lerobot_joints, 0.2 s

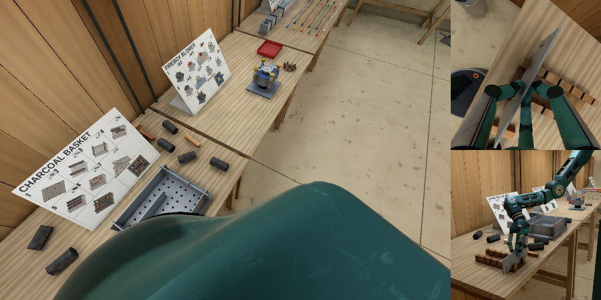R joints -71 35 51 43 -96 48, 143 512 73, -10 32 -94, 96 29 0, 0, tips 0 -11 153, 6 3 152, -6 3 151. Torso joints 830. Base. Camera 80 -45 850, 38 -35 -86, -67 -74 0
{"j1.pos": -71.4, "j2.pos": 34.8, "j3.pos": 50.8, "j4.pos": 42.7, "j5.pos": -96.2, "j6.pos": 47.9, "grip.pos": 0, "thumb_x.pos": 0.0, "thumb_y.pos": -11.1, "thumb_z.pos": 153.0, "index_x.pos": 5.7, "index_y.pos": 3.3, "index_z.pos": 151.5, "middle_x.pos": -5.7, "middle_y.pos": 3.3, "middle_z.pos": 150.5, "t1.pos": 830.3, "forward.pos": 0.0, "left.pos": 0.0, "turn_left.pos": 0.0}

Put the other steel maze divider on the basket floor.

{"j1.pos": -71.3, "j2.pos": 34.0, "j3.pos": 54.6, "j4.pos": 43.0, "j5.pos": -98.4, "j6.pos": 49.7, "grip.pos": 14, "thumb_x.pos": 0.0, "thumb_y.pos": 14.9, "thumb_z.pos": 136.9, "index_x.pos": -18.3, "index_y.pos": -12.2, "index_z.pos": 130.5, "middle_x.pos": 17.1, "middle_y.pos": -9.6, "middle_z.pos": 131.6, "t1.pos": 830.6, "forward.pos": 0.1, "left.pos": 0.0, "turn_left.pos": 0.0}
